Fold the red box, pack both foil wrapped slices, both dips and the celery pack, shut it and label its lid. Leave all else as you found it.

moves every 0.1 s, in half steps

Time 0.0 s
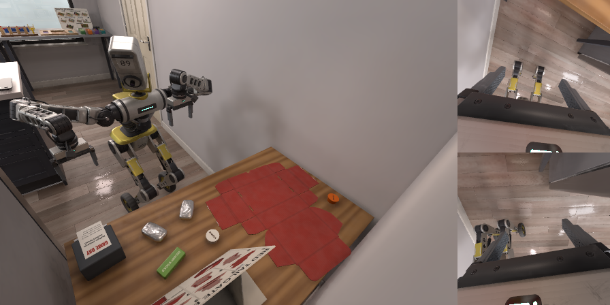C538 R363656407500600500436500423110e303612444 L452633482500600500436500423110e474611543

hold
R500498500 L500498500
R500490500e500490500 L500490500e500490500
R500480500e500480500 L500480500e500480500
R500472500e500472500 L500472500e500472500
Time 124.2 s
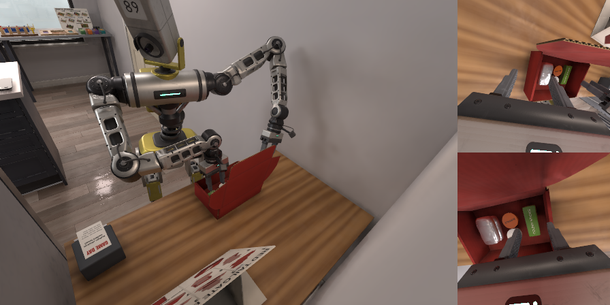C538 R501660401514598489425503434053e430618377 L556650441483591461429462441064e555548510

B494500515
L500500502 B487500531
L501500504 B481499546
R501498504 B476499557
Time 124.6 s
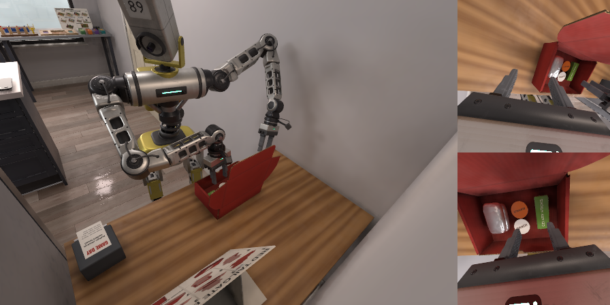C538 R505660414515598491433503426053e435618381 L555651459488591460436462433064e548548524

B474498564
L500500502 B473498567
R500500500 B473498566
B475499560
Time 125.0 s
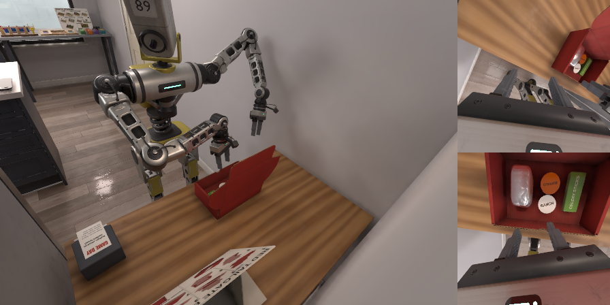C538 R508660439516598494450503414053e447618392 L548650493496591458451462422064e528548556

B479499551
B485499538
B491500523
L501500496
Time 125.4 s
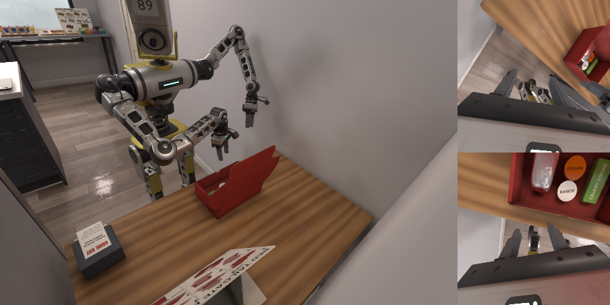C538 R508660452517598495459503409053e452618399 L541650510501591458459462417064e513548572

R502500498
hold
R500500498
R498500500
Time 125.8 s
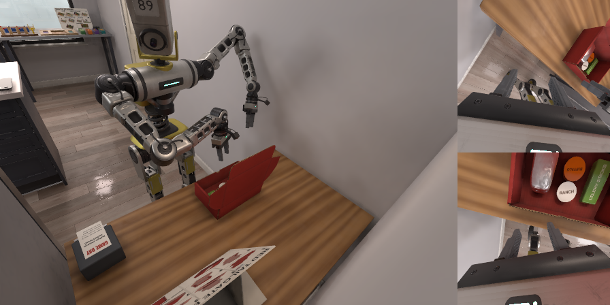C538 R508660451517598495458503409053e452618399 L542650509500591458459462417064e513548572

hold
hold
R489498472496500489490 L495502470500512498503
R479494441490498477478 L487504439499524496495
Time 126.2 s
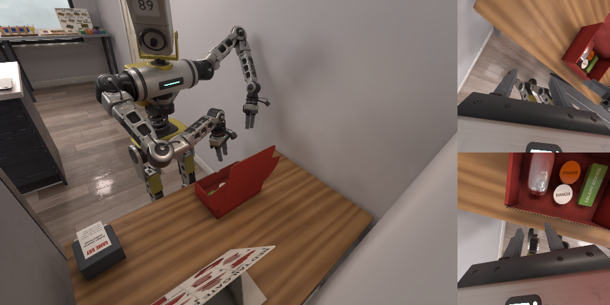C538 R506659447523597493459503409031e450618397 L541651504499591458453462420067e515548571

R471492420487498474500 L481506418499534494500
R467490410487498472488 L477506409497540492500
R465488409486498470500 L477506407497542492497
R465488411487498472490e408484432 L479504408496542491493
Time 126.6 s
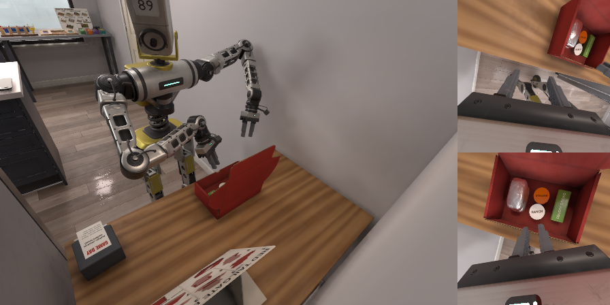C538 R499657427544588484461503408008e433617381 L536652484490590458429464439052e526563568

R466488417489500476500e410480443 L484504415494538491500
R468488425490500477500e410482454 L488506423494534491500e510678480
R467490423490500477492e401480461 L485506419494538489494e509660450
R464490413489498476500 L481508410492544487500
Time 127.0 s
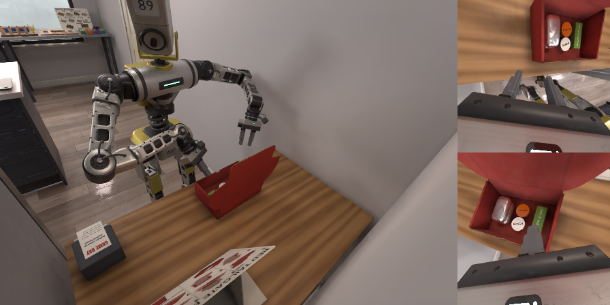C538 R491654409559577478462503408000e412612370 L533653466485589457412468465046e529600563

R463488409487498474500 L482510414492542487496
R465486409487500474500 L485508432492536487500
R473488432490500479500 L490504457492524491500
R486494468 L495502483
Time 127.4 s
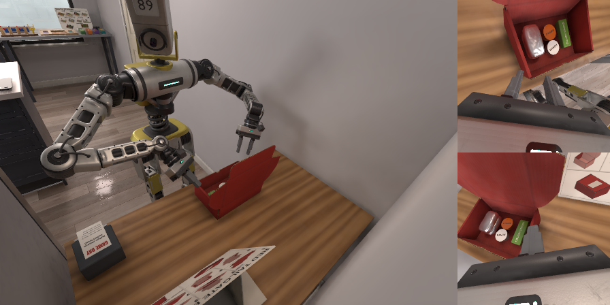C538 R484652392571564472463501407000e387606367 L530655453482588456404474488042e531615549

hold
hold
R502502500500500500500
hold
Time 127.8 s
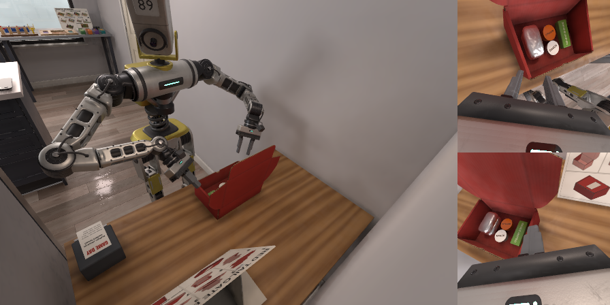C538 R485652392572564473463501407000e386606367 L530655453482588456404474487042e531616548

hold
L500500500e496510499
Le485528495
Le477542488
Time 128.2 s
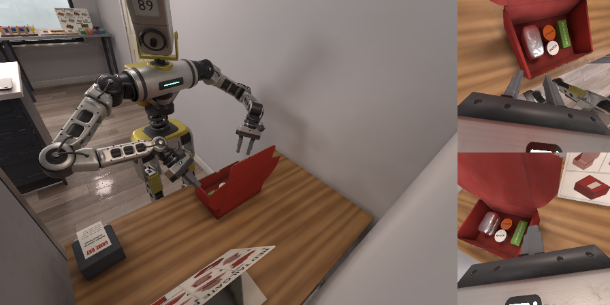C538 R485652392572564473463501407000e386606367 L530655453482588456404474487042e530618548

Le473546485
Le470546481
Le475536484
hold
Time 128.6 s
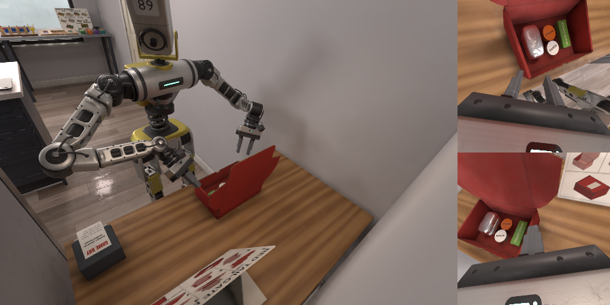C538 R485652392572564473463501407000e386606367 L530655453482588456404474487042e524628544

hold
hold
R486492460494500487500 L499508482489498484488
R471486422489500474500 L498516470480492469500
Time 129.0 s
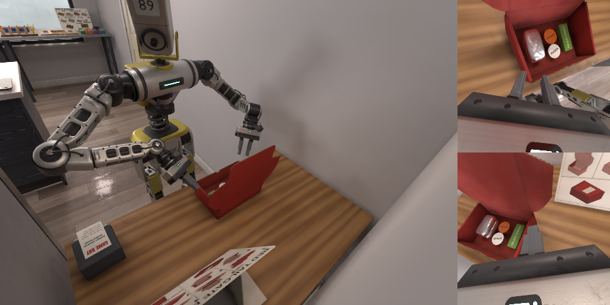C538 R483650386576558470463501407000e382605367 L530656451490586451403481487030e523629545

R470488426489498476500 L494514487486462468500e453532519
R480490447490498481500 L494510511493432473500e446536518
R490494467494500489500 L495502519496426478500e449538499
R495498487 L492498514499436484500
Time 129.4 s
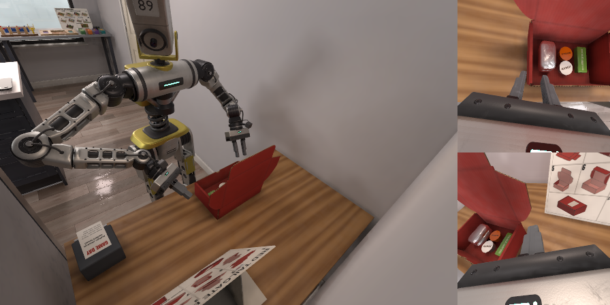C538 R479649376582547468464500407000e369600370 L529658452529582451416497445030e512636547

L495498505501458492500
L498500502501484496500
hold
hold
hold
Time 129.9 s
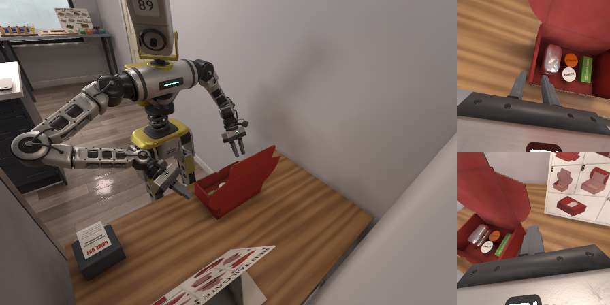C538 R479649376582547468464500407000e369600370 L528658453538582456424500435030e508641543

hold
hold
L502502500
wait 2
R525510483499496496500 L510534488
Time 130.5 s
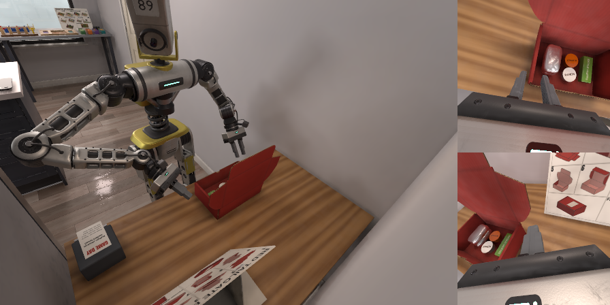C538 R479649376582547468464500407000e369600370 L528658453538582456424500435030e508641543

R550520464497492494500e535514490 L522568478
R559526457497490494500 L526578473
R557524457499492494500 L524570475
R556522459499492494500 L514542485500502500500
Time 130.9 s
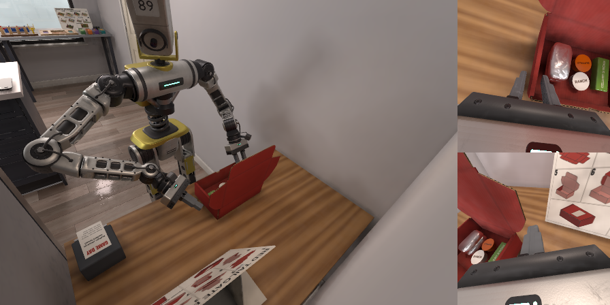C538 R491654367586543473470500405000e378604368 L534674447538582456424500435030e505643542

R554520464499492496500 L503514495500502500469
R547514489500494498500
R534504518 L500500500
R504500542500500502500 L502502500
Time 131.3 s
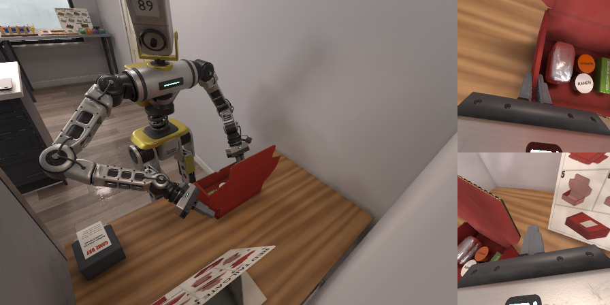C538 R501657364588541476474500403000e386608367 L534675447537582456423500436009e505643541

R476500557501500506500e492492499 L502504500
R476500569502500510500
R491500573504502511500
R507500572504510509500 L498506498
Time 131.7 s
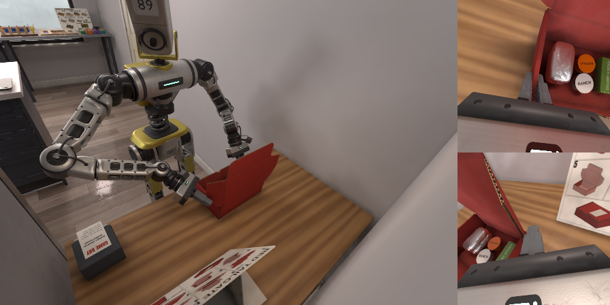C538 R497657378585547476473500404000e386608367 L534675447538582456424500435009e505642541

R523500567501518508500
R537500556501530506500e587552519
R549500544500538502500e605556531
R558500528500542500500e610554543
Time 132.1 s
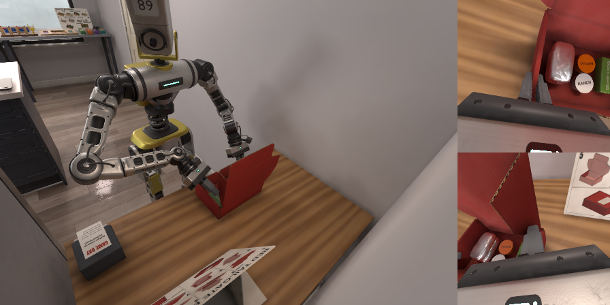C538 R505657389576550459453499412000e404618371 L534675447538582456424501435009e505643541

R561500513502540500500e604542548
R562500493502532500500e585522539
R558498475500522500500
R537498479
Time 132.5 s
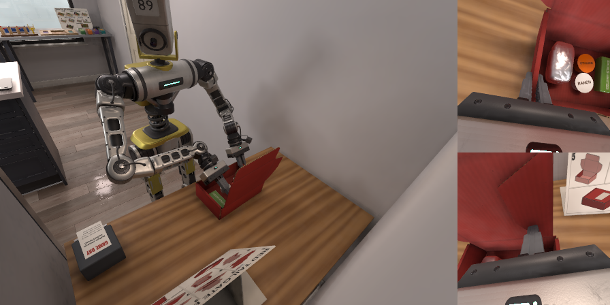C538 R518657388564550442433500426000e423624380 L534675447538582457424500434009e505643541

hold
R502498498500500498500
hold
hold
R464498523505500507500
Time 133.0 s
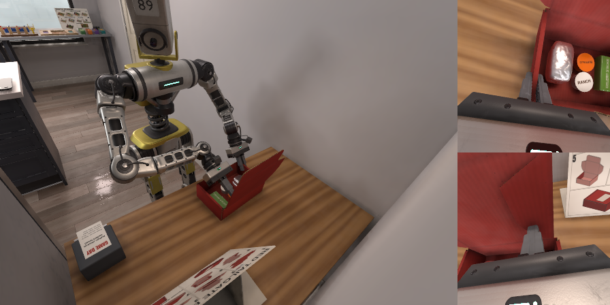C538 R519656387563550441432500427000e424624381 L535675447538582457425500434009e505643541

R426498548513498514514e470504489 L496506501500504502521
R411504559517500517508e468506492
R409508559520504519518e474512501 L498496500
R405516558523510524500e477518508 L492472510
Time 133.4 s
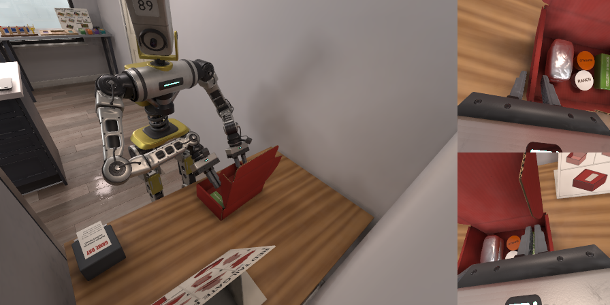C538 R501657399556564448432501427010e417625379 L534676447537582456424500435030e505643541

R404528552525516528520e478524514 L485446519
R422546539525516524500e477526517 L482436522
R445562522520512519500e474522513 L490438520498504498489
R476572502510508512500 L532452508487524494500
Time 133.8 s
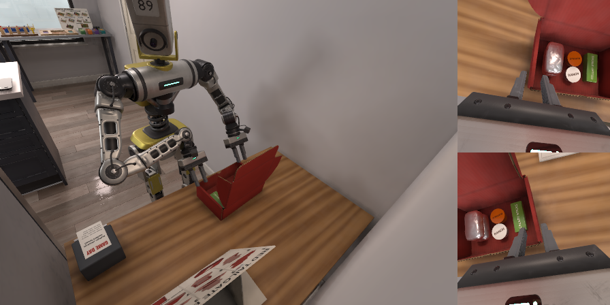C538 R485666408539581456424501435030e412630382 L531663451537581455423500436022e507640545

R502572487 L575466496473544489487
R510546488 L590472493467550486500
R503516495500500500470 L588470492467550486491
L579472485470542489500
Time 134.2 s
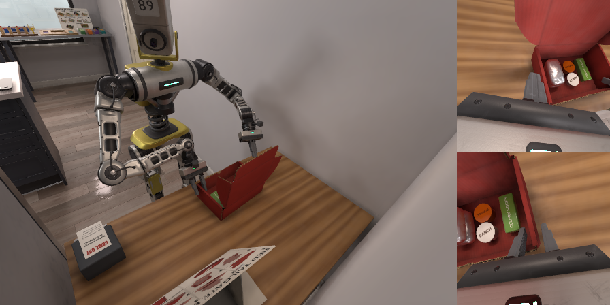C538 R485676406537582456423500436029e410632384 L548656450522566428405497468000e518622560

L573478478474530491500
R500500498500500500500 L569488475478524490500
R500502498 L567498455480516491500
L567510431481510495500
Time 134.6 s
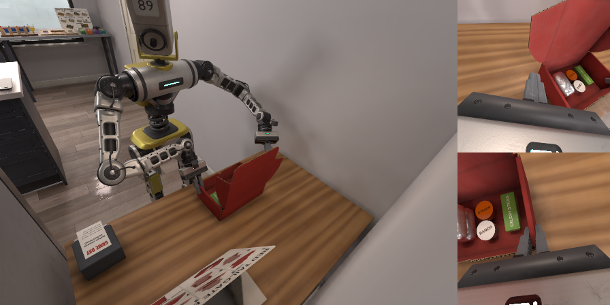C538 R485676406537582456424500435009e410632383 L563653443511551415401500487000e526618555

R500504498 L562518415483506497500
L557518414486502499500
L524514431490502500500
L484506456
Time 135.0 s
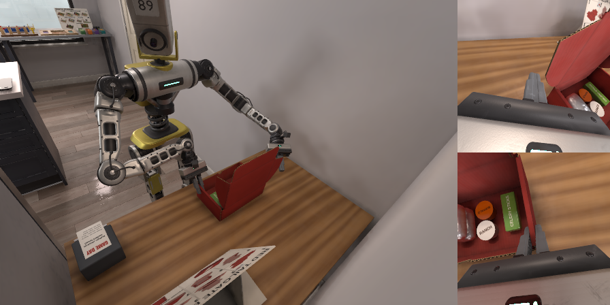C538 R485676406537582456424500435009e410632383 L574656426508541409400499491000e527629534

L458502495502500500500
L449500530506500499500
L435502534510500500500
L427504524513498502500
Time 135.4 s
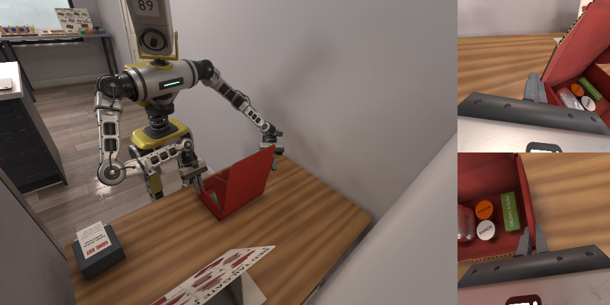C538 R485676406537582456423500436009e410632383 L564656429509544411401501490000e526627542

L426504508511492504500
L429504491509484502500
L438502473506474501500e438570473
L448502463502464502500e408596444
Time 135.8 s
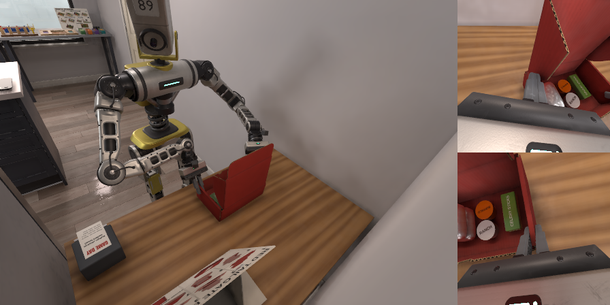C538 R485676406537582456423500436009e410632383 L549657428519550416402501478000e518634543

L465500454500458500500
L481500442500458500500
L500500435500464500500
L518500434500476500500
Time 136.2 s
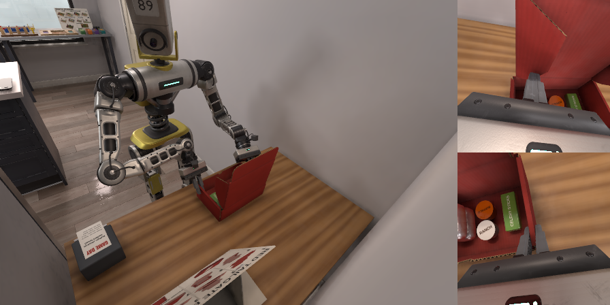C538 R485676406537582456423500436009e410632383 L545656416544550425413501450000e500649523

L522500451500488502500
L512500477
hold
hold
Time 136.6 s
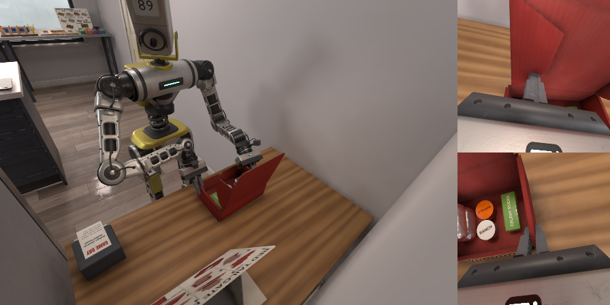C538 R485676405537582456423500436009e410632384 L547657409547550428416500445000e499650514

hold
L467486529505498503500
R500504502500498500521 L432468551513500504514
L425448536528520489511
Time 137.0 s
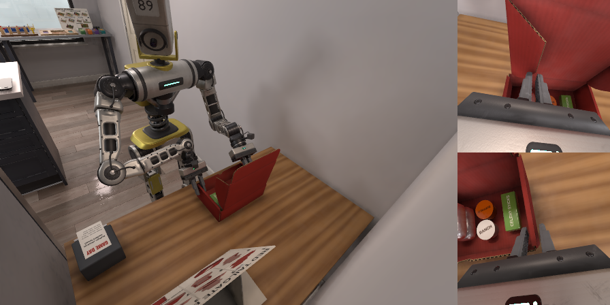C538 R485676406537582456423500436030e410632384 L538652416546556431415504447014e496651518

R500498502 L436434508544542472517
R497476505 L450426483556556459500
R491450508500500500500 L461422466562566452526
R492438510500502500500e517488493 L468418459564572450500
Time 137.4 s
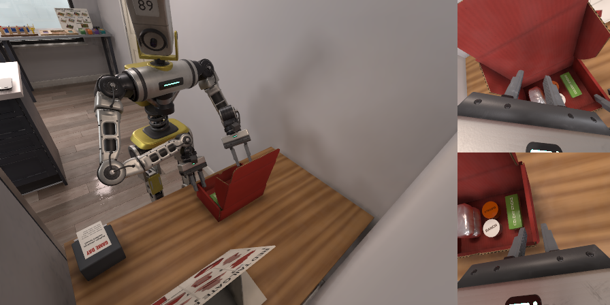C538 R484669407537582456423500436030e410632383 L528635412537570439411545498041e514642505

R494444503504502499490e510484488 L472418458562574450513
R500472467527498491500e451472466 L473418454558570453500
R505500430552494482482e391454449 L476422446554560460504
R511512417561492479500e382444455 L479432429541540478500
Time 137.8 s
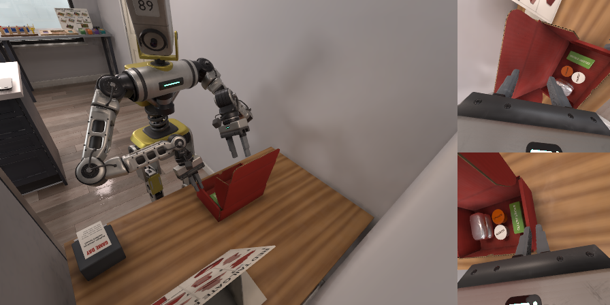C538 R485665397544587479426523437011e400625376 L522617400536582454443558559058e527619481

R520510419561490479500 L485448419524520496500
R536512422556486482500 L497478419513506504500
R551516423548484483496 L507508426507500505500
R556518429542486484500 L518536442
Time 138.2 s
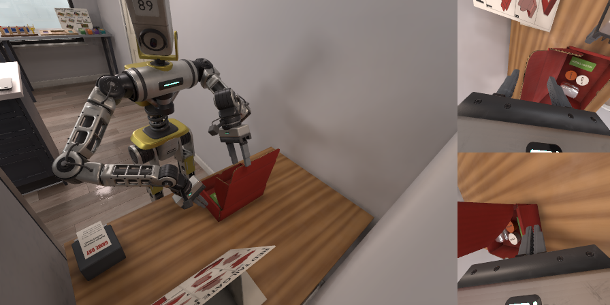C538 R493668381555581519437556446003e390617371 L522614383532587462446550568058e521604464

R557520435540486484495 L523552461498500502505
R553520447534486486500 L519540480
R550518460528488489500 L509518492498498500497
R547518469525490491500
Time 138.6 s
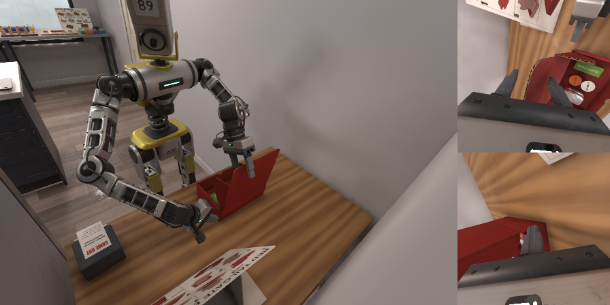C538 R505672370559568544448574457000e405621374 L525621379532587462445550567060e520605464

R557526500515494495500 L500500500498500500500
R565534533506498497500 L500502500498500498474
R541526537500500500500 L497506505486500488500
R506510523 L492512510471500477480
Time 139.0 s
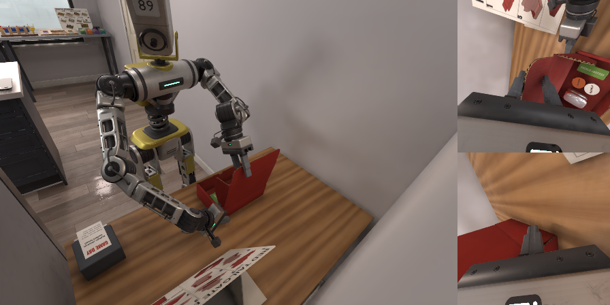C538 R515677375559564549450577460000e420624379 L524621380537581455449559563025e520608465

R491502516 L487520517464500470500
R490504514 L485526519459500467491
R494504509 L489530516457500465500
L492522510452500462500
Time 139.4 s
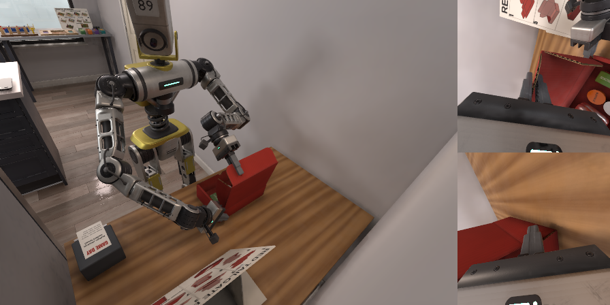C538 R514677377560564548450577460000e416625379 L521625384555551434468586540007e523620478

L495518507450500460497
L497516505450500460500
L500506502452500460505
L500504500454500462500
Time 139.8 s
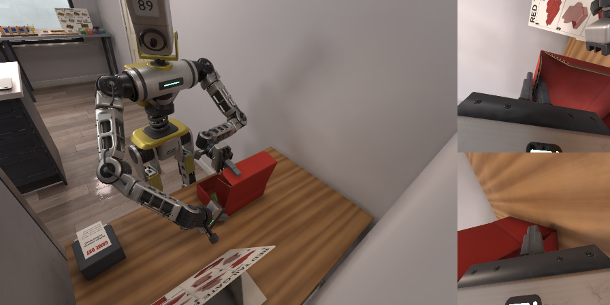C538 R513678378559564548450577460000e416625379 L520627385563506423496600505007e522630489

L498506500464500470500
L498506500476500480500
L498502500488500490500
hold
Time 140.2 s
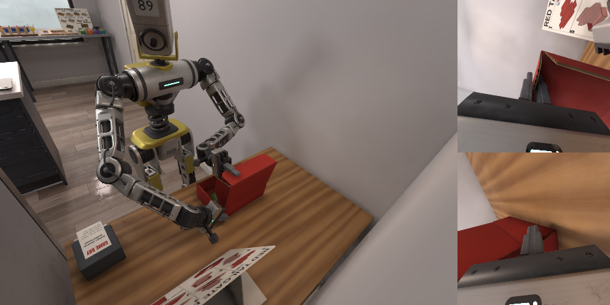C538 R513678378559564548450577460000e416625379 L520628385563486423509599489007e519633491

L500500498
hold
L500498500502500502523
L490482512522498520500
L479460528546498540500e478516500
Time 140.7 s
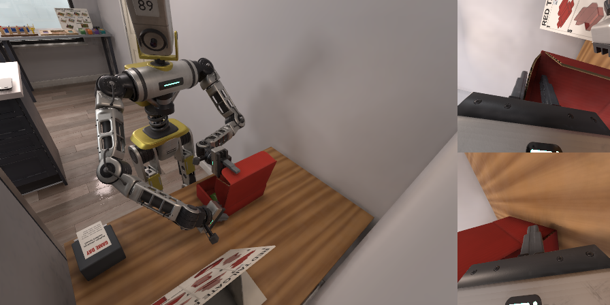C538 R513678378559564548450577460000e416625379 L519626386564496423502600496030e519633491

L472452538560500550510e462516472
L470456538567502555500
L473462527562502548513
L486472513543502533500
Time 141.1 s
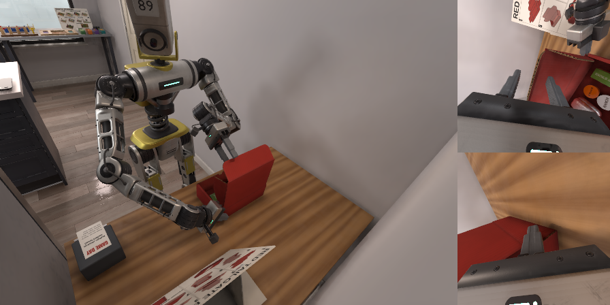C538 R513678378559564548450577460000e416625379 L513616394553553434466585541053e513631479

L500482500528500521500
L503482495524498518500
L503482493521500516500
L503482495521500516500
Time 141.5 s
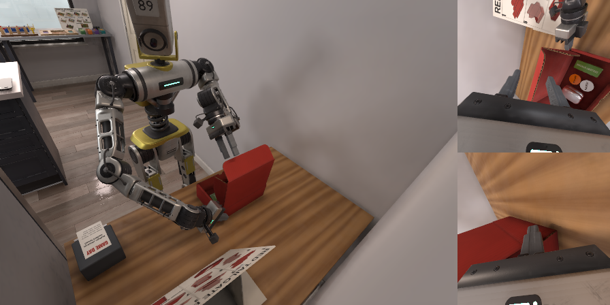C538 R513678378559564548450577460000e416625379 L513612393543573447454569557053e511623469

L501480494519500517500e532436476
L508484488524500520511e567400486
L523494482531498525500e549398481
L527496471536498530500e517406472
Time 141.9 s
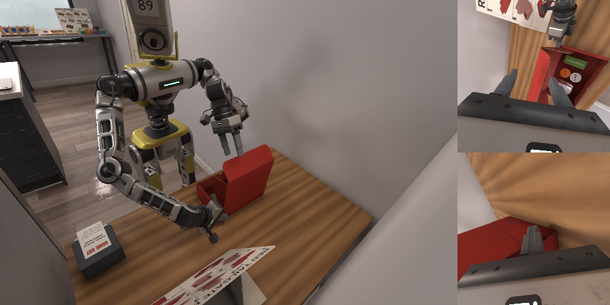C538 R513678378559564548450577460000e416625379 L516609390531588463445548568064e520605464

L524496467536500530505e500408469
L520500474524500522500e493432475
L517504483515500514500e491458485
L516508485510500508500e489468484
